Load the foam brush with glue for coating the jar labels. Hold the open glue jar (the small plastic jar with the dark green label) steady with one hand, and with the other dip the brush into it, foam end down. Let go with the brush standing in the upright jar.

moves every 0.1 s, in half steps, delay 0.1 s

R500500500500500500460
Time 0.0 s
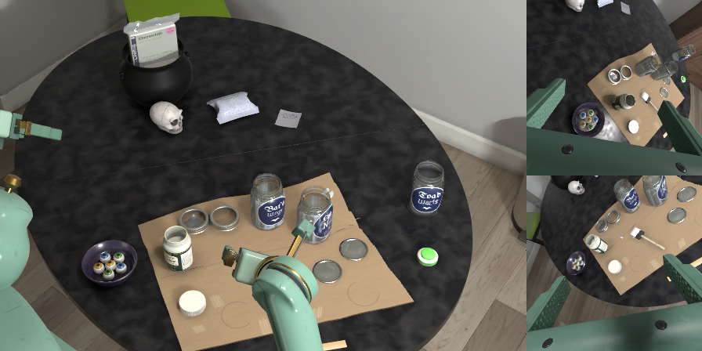C545 R496752454485564575594534490110e514756353 L388749533561564547578462450110e296755511

R502502502498504502500 L504506498502502500500
R508508506496510508500 L514518496504506500500
R516516512494518512500 L524532496508512498500
R522522516492524516500 L532546494510516498500
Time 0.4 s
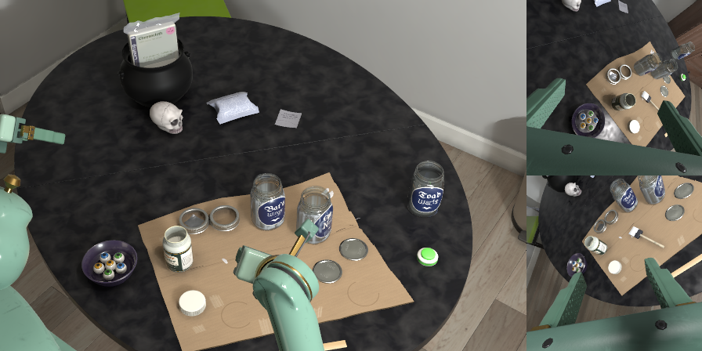C545 R498753455486565575591537484070e514756354 L390751533562563546576463447110e296757511

R522524518492526518500 L538554493512520498500
R524526518490528520500 L544560493514522498500e520566498
R524528518490530520500 L544562493514522498500e524576494
R522528518490530518500 L544562493512522498500e524576488
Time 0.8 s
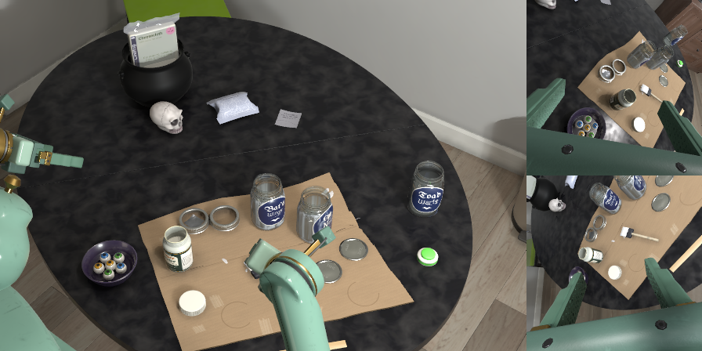C545 R503759460492569572580548463070e515758358 L399764532570558542567468433110e298767511

R520528516490528518500 L544562491514522496500
R520530516490528520500 L544564491514522496500
R520530516490530520500 L544564491514522498500
R518530516490530520500 L544564491514522498500
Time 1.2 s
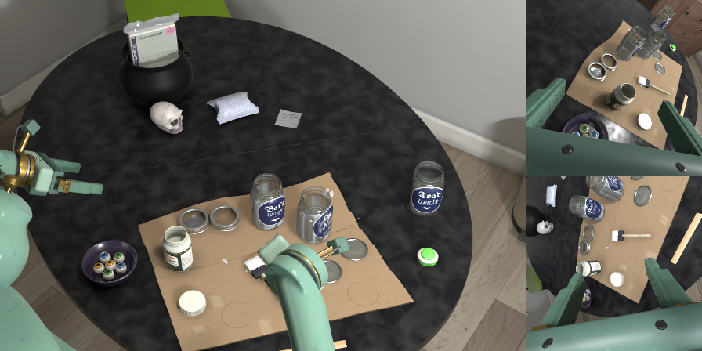C545 R508766464496574567561555443070e516759362 L409778530578553535554475419110e303784507

R518530514492528518500 L544562491514522498500e526562472
R516532514492528518500 L544562491514522498500e526556472
R516534514490528520500 L542564491512522498500e522546472
R514532514490528520500 L542564491512522496500
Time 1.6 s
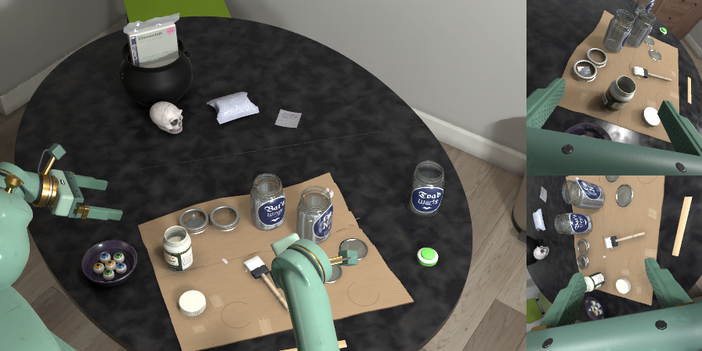C545 R512773467499578563538558428070e517760367 L419792529583548527539483409110e309797501

R512532514490530520500 L542562491514522496500
R510532514490530520500 L540560491514520498500
R510534514490528518500 L538556491512518498500
R510534514490528518500 L532550492510518498500
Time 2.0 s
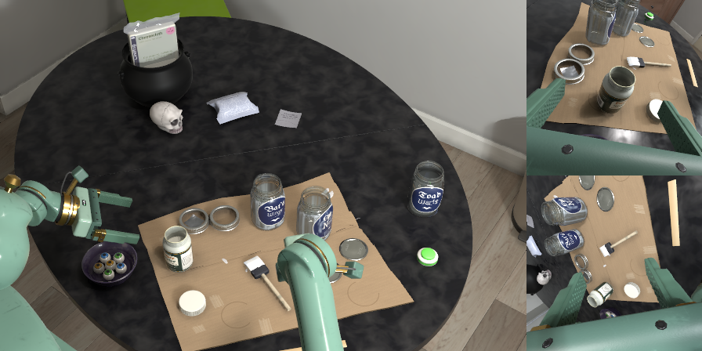C545 R514781471500583556511556418070e517762372 L429806527588545518523493403110e314804497

R508534514490528520500 L528540492508516498500e506488518
R506534514490528520500 L524532494506512498500e493458544
R506534514490530520500 L514524498506508500500e489448548
R504534514490528518500 L506516500504506500500e493456536
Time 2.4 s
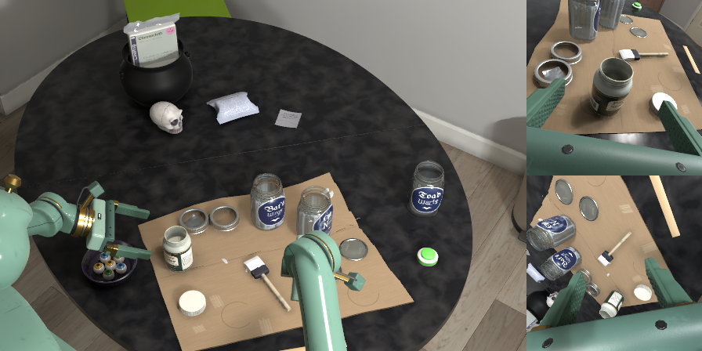C545 R516789474498587549485549414070e517763377 L435815525590542511513499401110e316802501

R502534514490528518500 L502510500e498472522
R500534514492528520500
R500534514492528520500
R500534514490528520500
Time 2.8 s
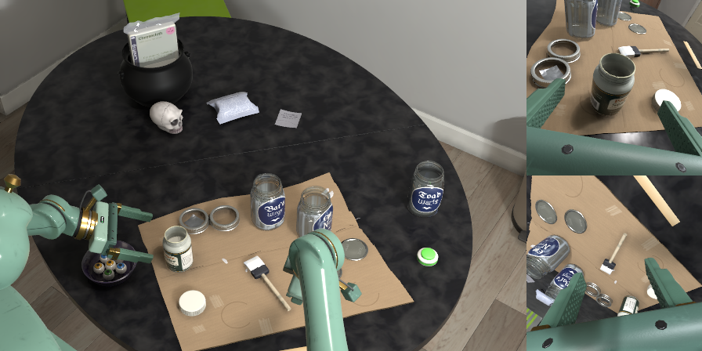C545 R517797477495590544459538417070e516765383 L436817525590542509511500401110e315796505

R500534516490530518500
R498534516490530518500 L500498500
R496534516490528520500
R494534516490528520500
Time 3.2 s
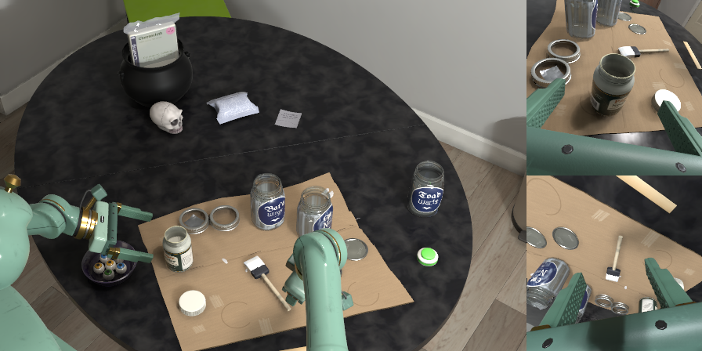C545 R517805481490592538437524426070e515767389 L436817525590542509511500401110e315796506

R494534516490528518500
R494532516492526518500
R494528514494524516500
R494524512494520514500
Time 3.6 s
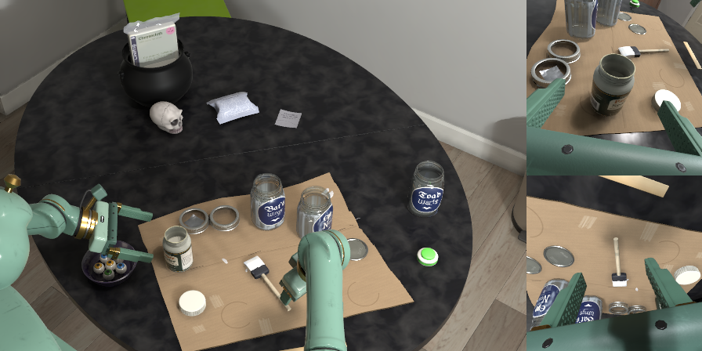C545 R515812485484593534420508440070e513769394 L436817525590542509511500401110e315796506

R496516508494514510500
R496510506496510506500
R498506502
R498502500500502502500
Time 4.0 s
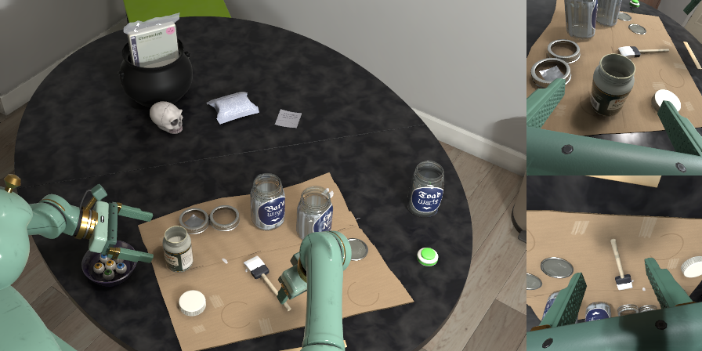C545 R515816487481593532414500449070e512770398 L436817525590542509511500401110e315796506

hold
hold
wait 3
R500498498 L498498498
hold
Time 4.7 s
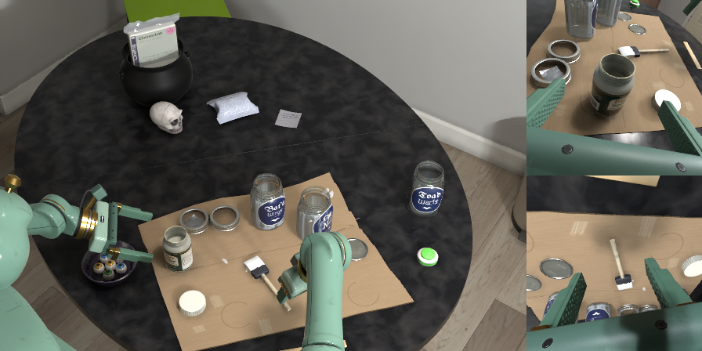C545 R515816487481593532414500449070e512771398 L436817525590542509511500401110e315796506

hold
R498500500500500500464 L502500500
R494514506 L514506500e512500506
R490532514 L526514502e524498512
R488548524 L540526505e538500517
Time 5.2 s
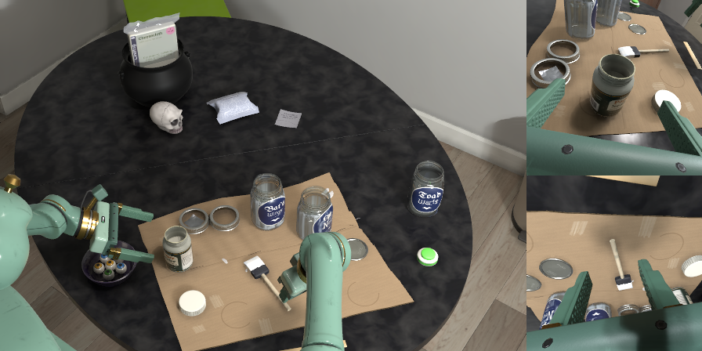C545 R514817487481593532414500449040e511771398 L437817525590542509511500401110e316796506

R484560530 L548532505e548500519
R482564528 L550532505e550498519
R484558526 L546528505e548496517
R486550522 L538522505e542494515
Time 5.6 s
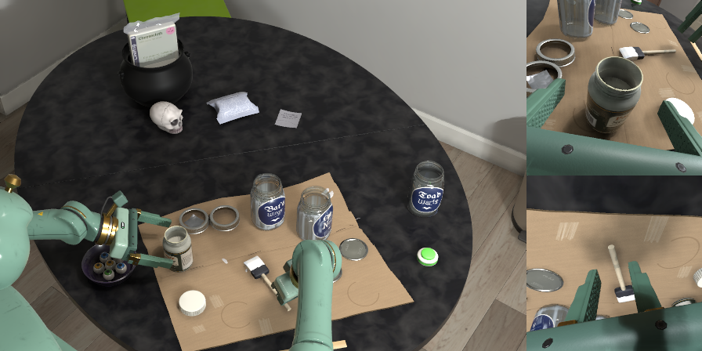C545 R511830493480593532414499449034e507777405 L447824526590542509510499401110e326795510

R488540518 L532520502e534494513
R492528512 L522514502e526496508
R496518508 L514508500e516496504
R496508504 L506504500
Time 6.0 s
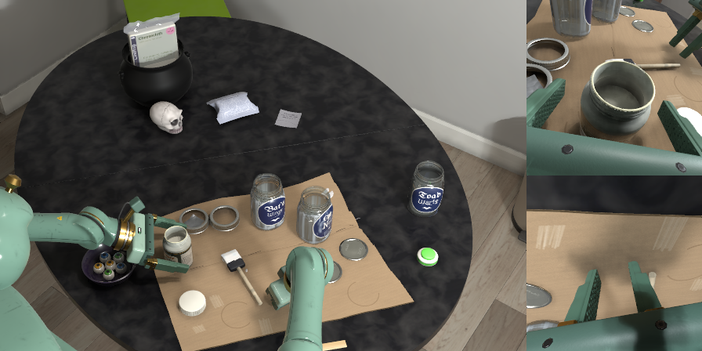C545 R509839497480593532414499449034e503781409 L455829527590542509510499401110e334794513

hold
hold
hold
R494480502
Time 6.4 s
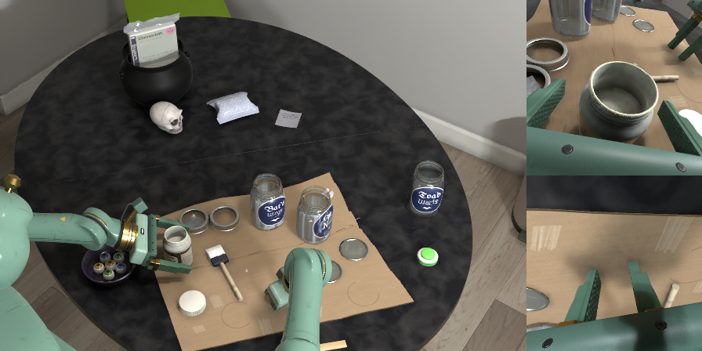C545 R508840498481593532414500449034e503782410 L456829527590542509510500401110e335794513

R484462504500502500500
R464452509500506500500
R444456515500508500500
R428474519500508500500
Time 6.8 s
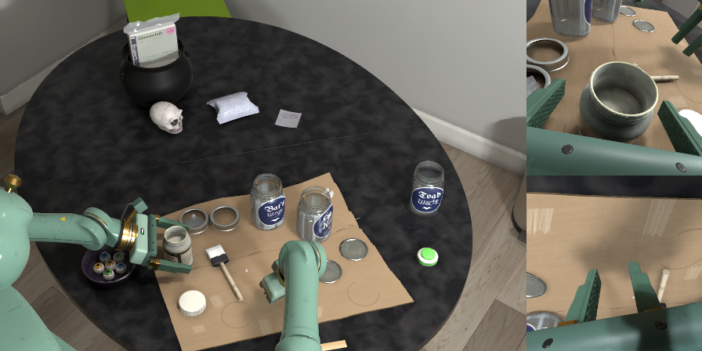C545 R504834499481593533413500451034e504779409 L456829527590542509510500401110e335794513

R422494521500508500500
R434512519500508500500
R448526513500506500500
R464530509
